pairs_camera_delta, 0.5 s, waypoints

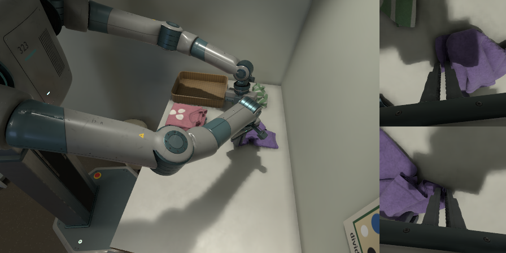R 211 70 954, 6 49 87, -86 46 -21, 11. L 231 -13 1028, 5 83 56, 85 26 -46, 10. Base. Camera 772, -1 -67 -74

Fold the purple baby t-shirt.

R: position x=+5 y=-1 z=+4 rotation rx=+0.2 ry=+0.0 rz=+0.0 grip=-11 | L: position x=+3 y=+3 z=+0 rotation rx=+0.4 ry=-0.1 rz=+0.0 grip=-10 | base forward=+0 left=+0 turn_left=+0.0
